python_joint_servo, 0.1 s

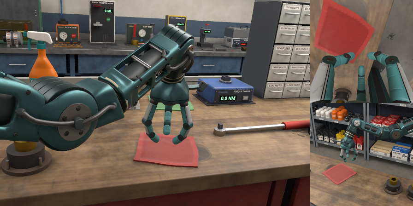R joints -32 60 56 24 -82 146, 584 366 985, 0 0 -100, -34 -94 0, 39, tips 0 -28 152, 24 14 152, -24 14 152. Torso joints 643. Camera 370 -221 1288, 27 90 -33, 96 -27 6
arm.servo_j([-0.557, 1.042, 0.971, 0.414, -1.438, 2.542])
arm.gripper.move(0.039)
arm.move_thumb(0.000, -0.028, 0.152)
arm.move_index(0.024, 0.014, 0.152)
arm.move_middle(-0.024, 0.014, 0.152)
torso.move(0.643)

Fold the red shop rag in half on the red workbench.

arm.servo_j([-0.557, 1.041, 0.970, 0.414, -1.437, 2.541])
